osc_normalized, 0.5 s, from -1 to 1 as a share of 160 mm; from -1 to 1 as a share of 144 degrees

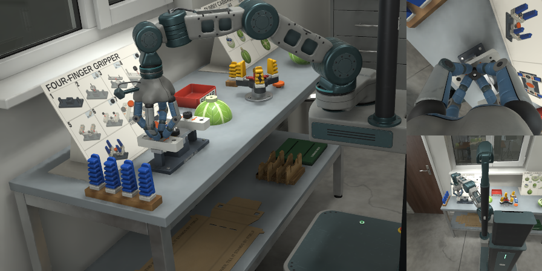R 458 506 107, 0 0 -100, 26 -97 0, 21, tips 0 -19 156, 20 0 156, 0 21 157, -19 0 157. Base. Camera -386 1677 706, 47 -79 -40, -87 -48 -9

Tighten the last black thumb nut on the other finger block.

[0.003, 0.001, -0.001, 0.001, 0.000, -0.271, 0.93, 0.000, -0.042, 0.036, 0.056, -0.006, 0.062, 0.000, 0.056, 0.062, -0.055, -0.006, 0.068, 0.000, 0.000, 0.000]
